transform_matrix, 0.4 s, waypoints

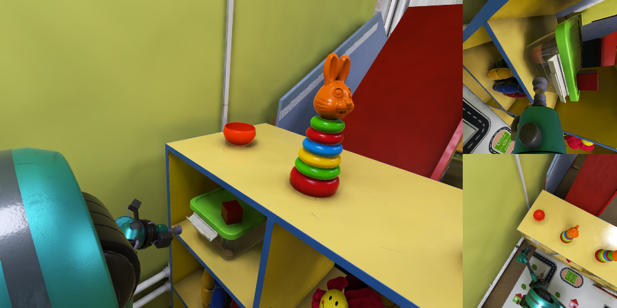R 368 -466 689, 8 -90 -42, -12 -43 90, 40. Camera -106 -190 1166, 66 -63 -40, -67 -74 7
matrix: 0.990 -0.118 0.076 0.368 0.018 -0.430 -0.903 -0.466 0.139 0.895 -0.423 0.689; gripper: 0.040

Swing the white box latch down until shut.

matrix: 0.992 -0.123 -0.016 0.350 -0.064 -0.401 -0.914 -0.507 0.106 0.908 -0.406 0.669
